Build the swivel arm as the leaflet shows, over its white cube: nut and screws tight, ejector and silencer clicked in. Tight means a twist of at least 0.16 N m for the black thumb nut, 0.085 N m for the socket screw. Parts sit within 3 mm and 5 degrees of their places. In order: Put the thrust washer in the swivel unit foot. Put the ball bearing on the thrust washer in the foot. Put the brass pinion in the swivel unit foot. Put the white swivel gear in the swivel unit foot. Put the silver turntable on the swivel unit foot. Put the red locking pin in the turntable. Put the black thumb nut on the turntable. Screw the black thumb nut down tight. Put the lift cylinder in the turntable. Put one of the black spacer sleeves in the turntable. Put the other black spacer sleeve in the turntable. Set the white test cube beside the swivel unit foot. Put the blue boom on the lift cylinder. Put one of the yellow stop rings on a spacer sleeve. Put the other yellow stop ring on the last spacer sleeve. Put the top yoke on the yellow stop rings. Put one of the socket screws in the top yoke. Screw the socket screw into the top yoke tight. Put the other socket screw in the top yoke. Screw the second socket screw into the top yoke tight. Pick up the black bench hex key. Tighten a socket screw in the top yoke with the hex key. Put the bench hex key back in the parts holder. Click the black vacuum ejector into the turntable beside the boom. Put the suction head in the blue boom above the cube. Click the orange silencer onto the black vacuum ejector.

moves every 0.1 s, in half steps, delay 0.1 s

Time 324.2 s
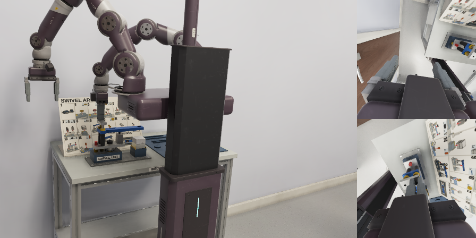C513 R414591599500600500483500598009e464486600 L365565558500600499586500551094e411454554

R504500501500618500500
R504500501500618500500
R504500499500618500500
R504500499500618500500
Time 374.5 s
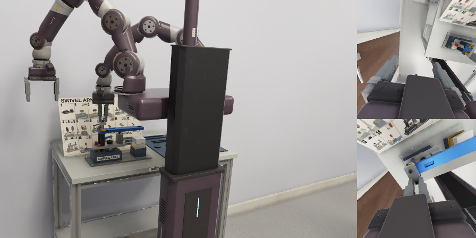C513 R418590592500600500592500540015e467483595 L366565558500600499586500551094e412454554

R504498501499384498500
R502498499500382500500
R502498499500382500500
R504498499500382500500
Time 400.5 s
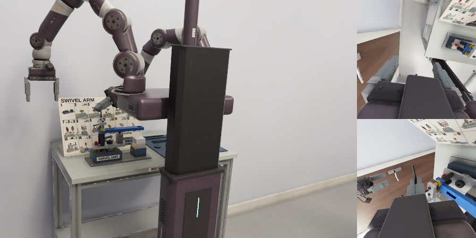C513 R406581607434551445540586532004e480494624 L365565558500600499586500551094e412455554

hold
hold
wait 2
R504498501
hold
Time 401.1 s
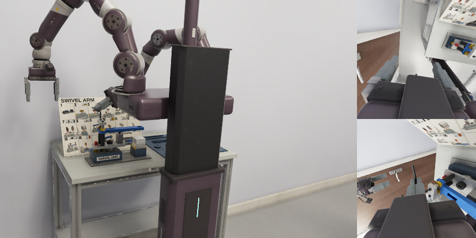C513 R405581608433550445539586532004e480494624 L365565558500600499586500551094e412455554

R504498499
R504498499
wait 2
R504500499
R506500498498498501500
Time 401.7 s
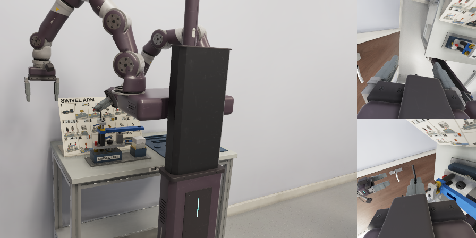C513 R406581608433550445539586532004e480494624 L365565558500600499586500551094e412455554

R504502499
R502504499
R504506499
R504504499
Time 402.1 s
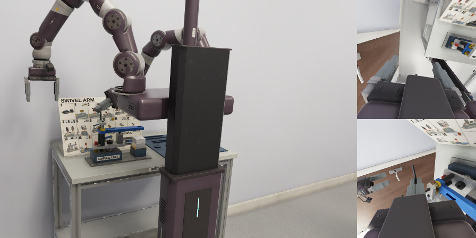C513 R406582607433550444539587531004e479496625 L365565558500600499586500551094e412455554

hold
R504500499
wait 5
R506498498
hold
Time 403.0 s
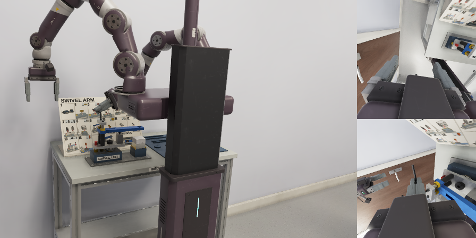C513 R406583607433550444539587531004e479496625 L365565558500600499586500551094e412455554

hold
R507498502500514500500
R513498506500530500500
R517498505500536500500
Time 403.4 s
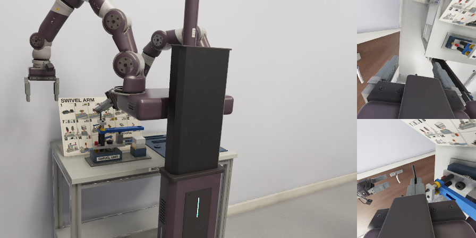C513 R407583608427549452542587527004e482494623 L365565558500600499586500551094e412455554

R517498505500536500500
R514498504499534498500
R513498502499528498500
R511498501499522498500
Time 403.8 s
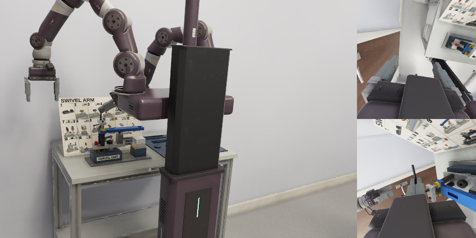C513 R409583609418549470546587517004e485492618 L366565558500600499586500551094e412455554

R510500499497516499500
R508500499497510499500
R506500498497502499500
R501500496499492498500
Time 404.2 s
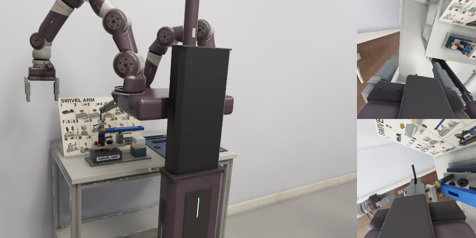C513 R410583610416549478548587513004e487491615 L365565558500600499586500551094e412455554

R498500494499484498500
R499498496498486501500
hold
R504498499
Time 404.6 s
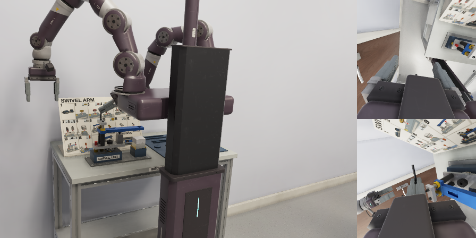C513 R409583609418549470547587516004e486492617 L365565558500600499586500551094e412455554

hold
R504496499
R504488499
R502478495500496500500
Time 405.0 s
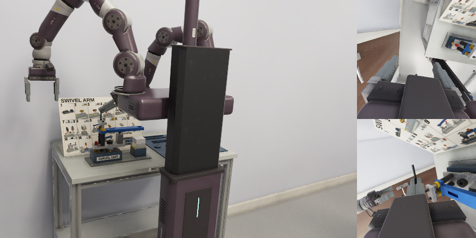C513 R410582609418550470547587517004e486491617 L365565558500600499586500551094e412455554

R504474475500476500500
R508484455502456499500
R508500455502454499500
R506512468500464500500
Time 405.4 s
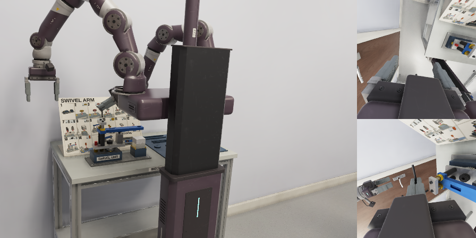C513 R410579602428550452542586529004e484490619 L366565558500600499586500551094e412455554

R507510483498480501500
hold
hold
hold
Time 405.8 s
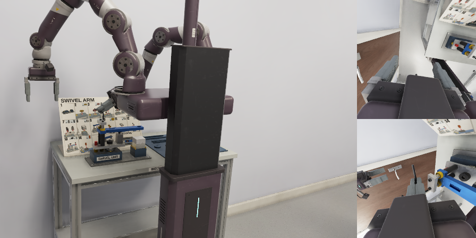C513 R411581600433550445539587532004e482492620 L365565558500600499586500551094e412455554

R500500500500498500500
R499500503
R501500502
R502500499
